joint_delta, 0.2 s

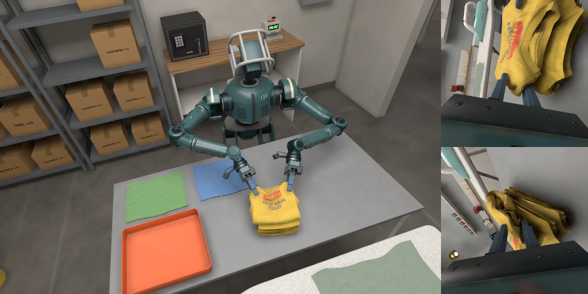R joints 90 40 -97 106 -149 47 -7, 607 -75 898, 82 34 -47, -50 0 -87, 31. L joints 73 39 -75 106 -149 54 -24, 607 73 897, 81 -35 -47, -50 1 -87, 30. Torso joints 257. Base. Camera 1281 -204 1818, -74 0 -68, 8 99 -9

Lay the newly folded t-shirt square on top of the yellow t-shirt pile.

R508513493533492515517500 L495514502532492515513500 B500500500
